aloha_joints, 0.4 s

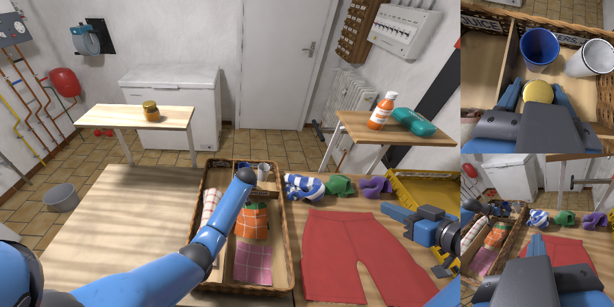R joints 39 16 131 57 -105 -32, 511 -333 287, 75 43 -50, 50 -86 0, 0. L joints -16 31 69 -14 -67 24, 728 85 40, 58 7 -81, 11 -99 0, 63. Torso joints 627. Base. Head 13 41. Camera 113 18 761, 73 16 -66, 22 -98 0
[-0.275, 0.543, 1.209, -0.247, -1.172, 0.417, 0.67, 0.681, 0.280, 2.285, 0.990, -1.825, -0.560, 0.00, 0.627, 0.000, 0.000, 0.000, 0.220, 0.719]

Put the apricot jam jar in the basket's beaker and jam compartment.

[-0.279, 0.537, 1.254, -0.246, -1.211, 0.412, 0.67, 0.681, 0.280, 2.285, 0.990, -1.825, -0.559, 0.03, 0.627, 0.000, 0.000, 0.000, 0.220, 0.720]
